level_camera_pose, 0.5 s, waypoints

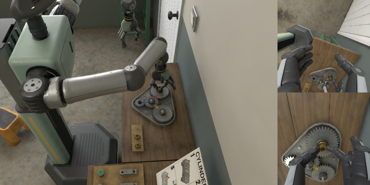R 112 1029 862, 5 100 4, 99 -6 13, 14, tips 0 -18 144, 23 78 145, 0 13 146, -23 78 145. L -59 900 1116, 0 100 0, 94 0 33, 60, tips 0 40 145, 23 -38 147, 0 -38 147, -23 -38 147. Base. Camera 1093, -1 78 62, 100 1 0
R528757466505600504599494513014t500500500i500500500m500500500r500500500 L485725529500600500594500533060t500500500i500500500m500500500r500500500 B500500500

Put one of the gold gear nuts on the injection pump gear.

R528758466505600504599495513115t500446502i500496501m500551504r500496501 L485725529500600500594500533059
